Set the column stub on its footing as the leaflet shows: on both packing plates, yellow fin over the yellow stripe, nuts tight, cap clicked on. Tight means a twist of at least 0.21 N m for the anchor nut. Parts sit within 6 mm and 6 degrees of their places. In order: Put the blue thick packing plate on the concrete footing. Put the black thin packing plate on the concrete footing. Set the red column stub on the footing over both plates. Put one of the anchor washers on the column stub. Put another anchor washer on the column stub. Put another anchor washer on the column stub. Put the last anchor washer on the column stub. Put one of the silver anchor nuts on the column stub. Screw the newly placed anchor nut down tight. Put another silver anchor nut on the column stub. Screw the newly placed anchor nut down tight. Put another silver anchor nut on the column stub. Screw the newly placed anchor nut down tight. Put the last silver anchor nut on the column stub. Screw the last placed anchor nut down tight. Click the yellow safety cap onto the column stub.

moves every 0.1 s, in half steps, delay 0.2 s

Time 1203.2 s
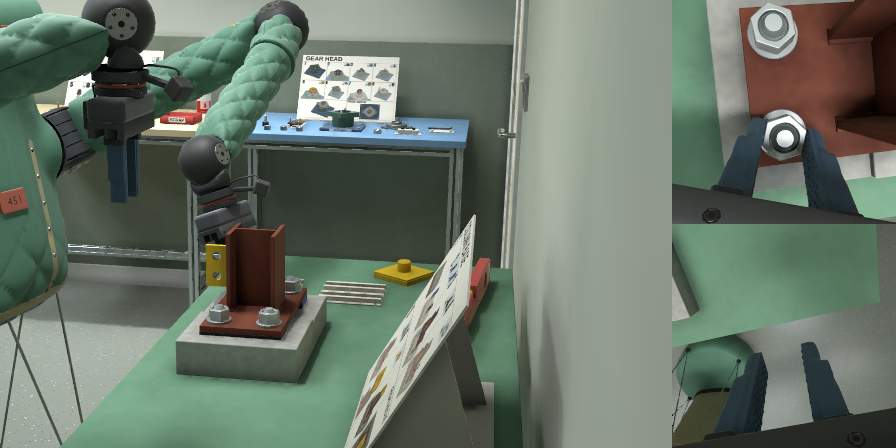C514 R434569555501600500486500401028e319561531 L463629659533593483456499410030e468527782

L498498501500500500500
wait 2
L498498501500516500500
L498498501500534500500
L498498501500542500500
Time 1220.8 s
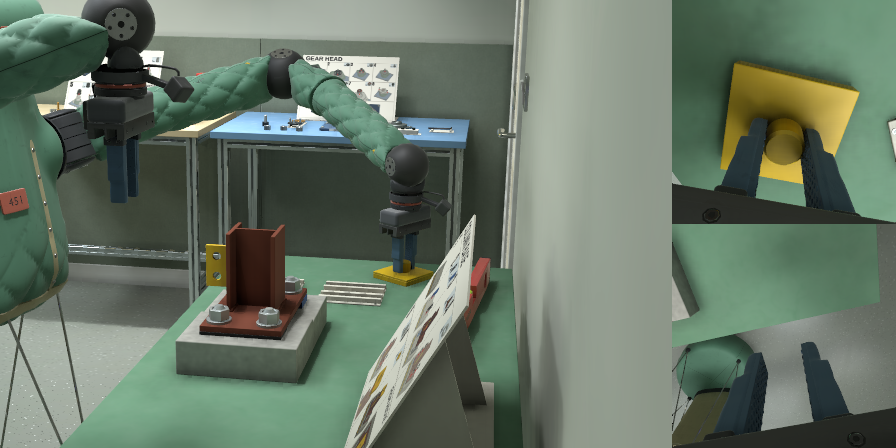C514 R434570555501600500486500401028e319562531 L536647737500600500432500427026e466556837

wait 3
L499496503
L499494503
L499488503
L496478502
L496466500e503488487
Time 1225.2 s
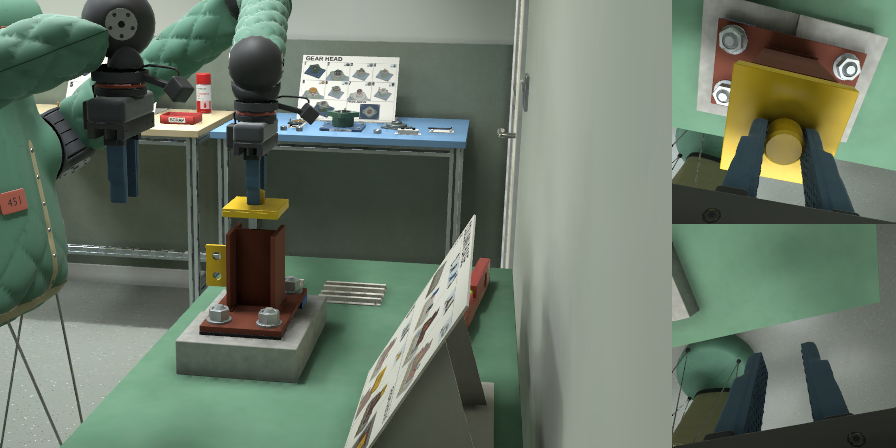C514 R434570555501600500486500401028e319561531 L469589637500600500485500401026e455510762

L497500504
L497504504
L499510503499500498500
L498514501
L498516501
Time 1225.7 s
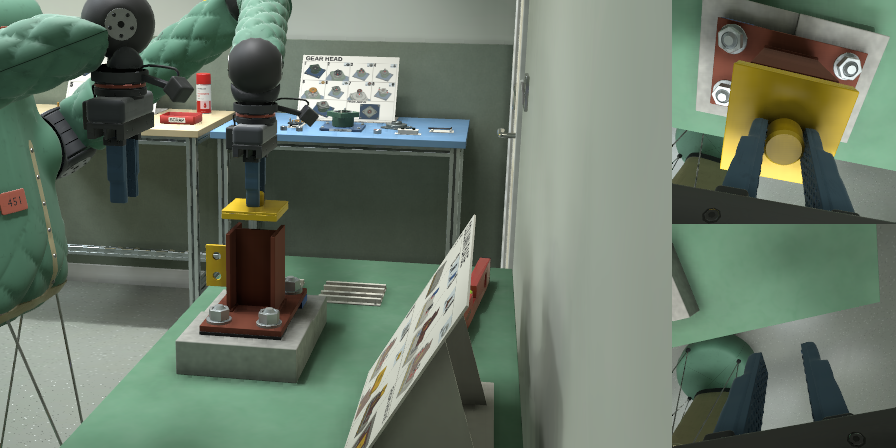C514 R434570555501600500486500401028e319561531 L469590637500600500485500401026e456510761

L499514503
L499510503
L498506501
hold
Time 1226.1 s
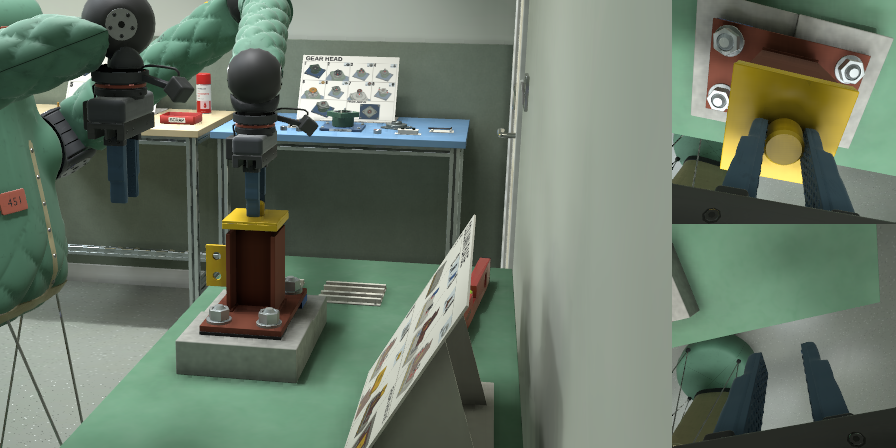C514 R434570555501600500486500401028e319561531 L469594637501600500485500401026e456511761

hold
hold
L497498504
L497500504
L497502504
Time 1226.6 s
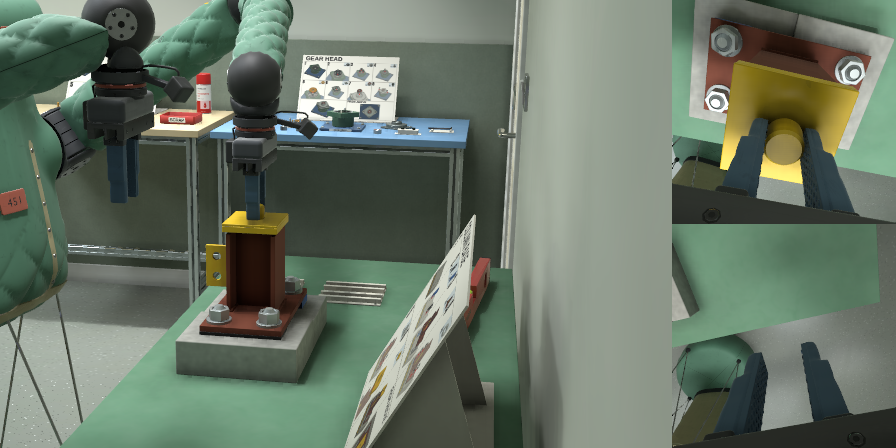C514 R434570555501600500486500401028e319561531 L469595637501600500485500401026e457512760

L497502504
L497502504
L497502504
L497502504
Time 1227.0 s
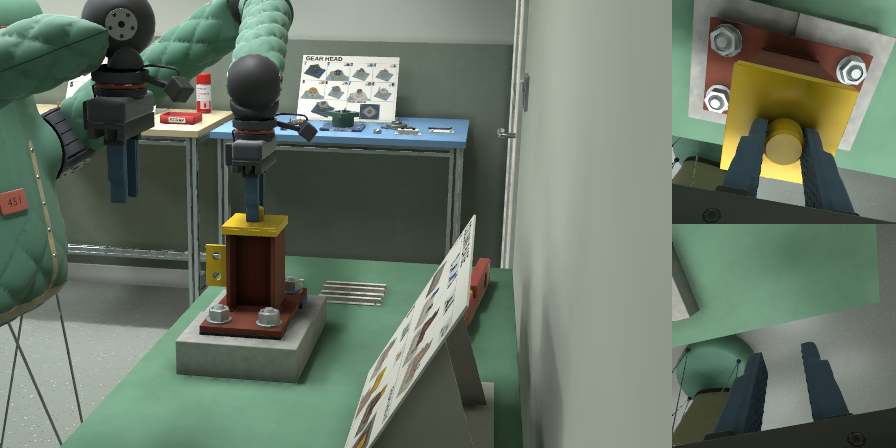C514 R434570555501600500486500401028e319561531 L469596637501600500485500401026e457512760

L499504503
L499496503500500500500
hold
hold
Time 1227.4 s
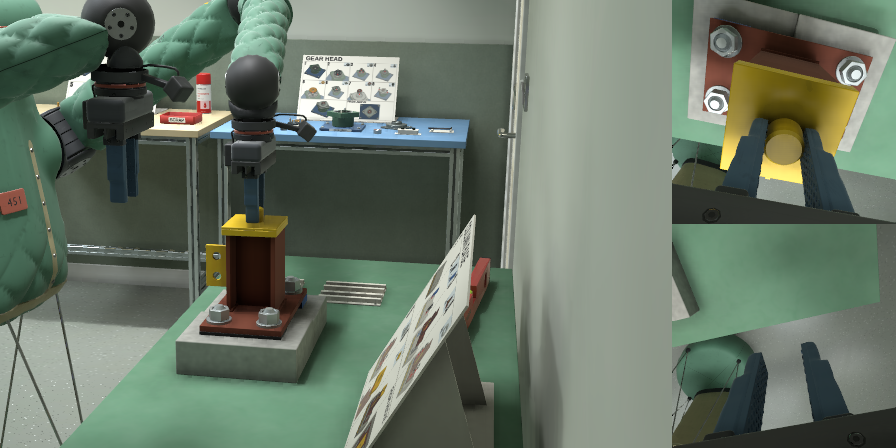C514 R434569555501600500486500401028e319561531 L469597637502600499485500401026e457512760

hold
L497496504
hold
L497496504501500502500
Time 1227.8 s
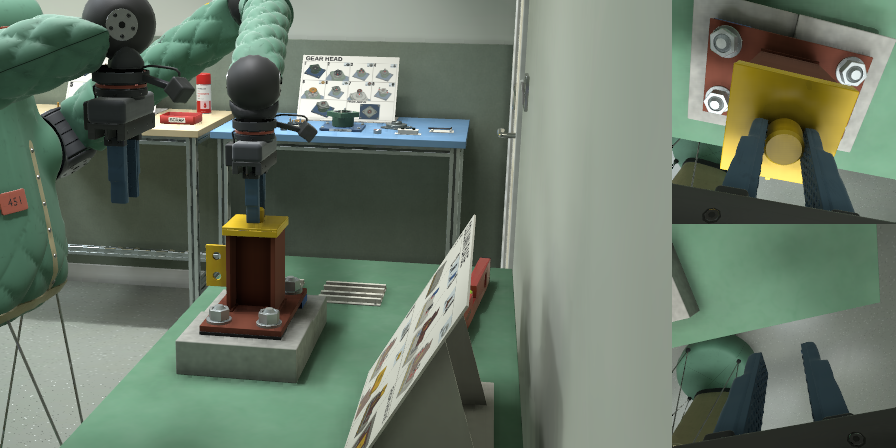C514 R434570555501600500486500401028e319561531 L469597637501600499485500401026e457512760

L499500503
L499502503
L499504503
L497504504
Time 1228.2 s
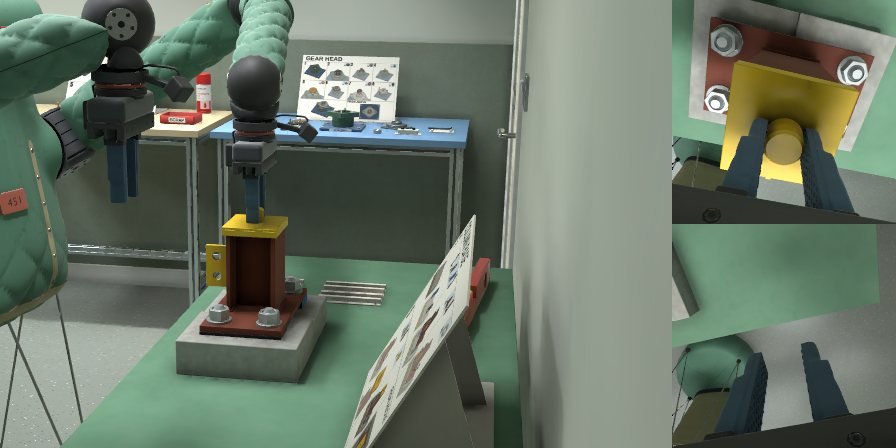C514 R434570555501600500486500401028e319561531 L469597637500600500485500401026e457512760

L497504504
L499504503
L499504503
L497504504
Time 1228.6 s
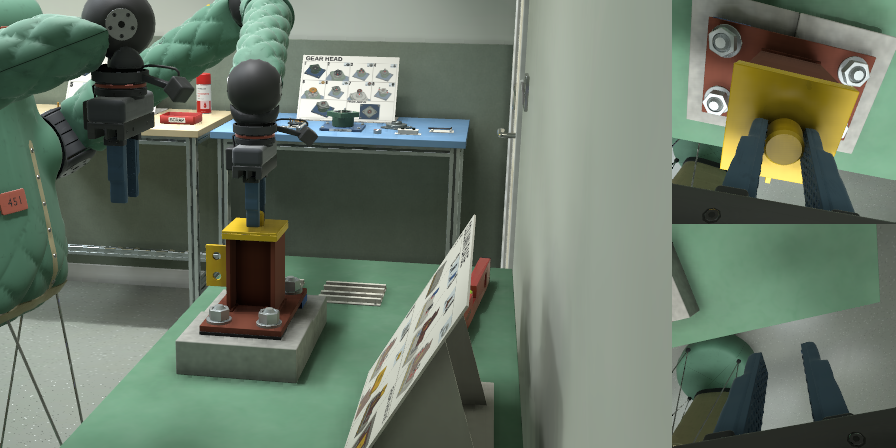C514 R434570555501600500486500401028e319561531 L469598637500600500485500401026e457513760

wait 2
L499504503
hold
L496504502
L496504505
L498504505
